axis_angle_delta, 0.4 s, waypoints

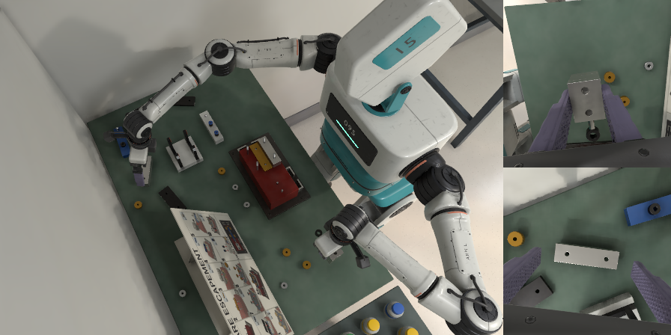R 662 -340 892, 16 -10 -98, -52 -86 0, 128. L 315 215 979, 0 -1 -100, 100 6 0, 40. Base. Camera 633 356 2118, -20 -37 -91, -87 50 -1

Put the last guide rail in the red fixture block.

right position: 0.3 -0.1 -5.3; rotation: 0.21 -0.96 -0.21 0.1
left position: 0.0 0.0 0.1; gripper: 0.0
base: 0.0 0.0 0.0
